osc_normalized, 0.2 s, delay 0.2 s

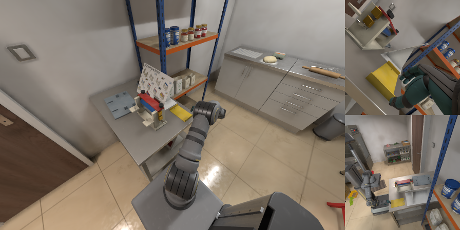R 338 -454 68, 42 0 -91, 91 -1 42, 46, tips 12 10 105, 18 69 105, 3 69 105. Base. Head -43 47. Camera -3 102 716, 50 -47 -73, -69 -73 0

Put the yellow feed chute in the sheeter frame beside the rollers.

[0.066, 0.005, -0.131, 0.000, 0.000, 0.000, 0.48, 0.000, 0.032, 0.000, 0.000, -0.040, 0.000, 0.000, -0.034, 0.000, 0.000, 0.000, 0.000, 0.000, 0.000]
